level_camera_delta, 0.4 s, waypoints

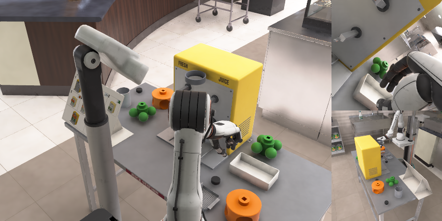R 255 953 1111, 33 94 2, 64 -25 72, 26, tips 21 43 177, 34 90 178, 9 91 178, -14 57 94, -30 55 84. Base. Camera 1135, -1 56 83, 100 1 0

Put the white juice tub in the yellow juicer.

R604574481499500497500t500500500i500500500m500500500r500500500l500500500 B500500500
